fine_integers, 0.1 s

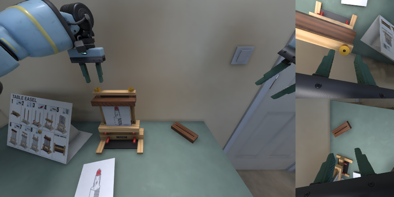R 493 -350 416, 38 18 -91, -84 -33 -42, 42. L 641 225 384, 0 0 -100, -9 100 0, 42. Base. Camera 220 0 545, 86 0 -52, 0 -100 0
49302,-34957,41577,-22755,15410,-3038,4189,64124,22492,38450,-1416,31366,39,4182,0,0,0

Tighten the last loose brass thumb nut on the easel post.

49303,-34962,41577,-22754,15410,-3037,4189,63060,24771,39048,-1528,30829,271,4182,1,10,1
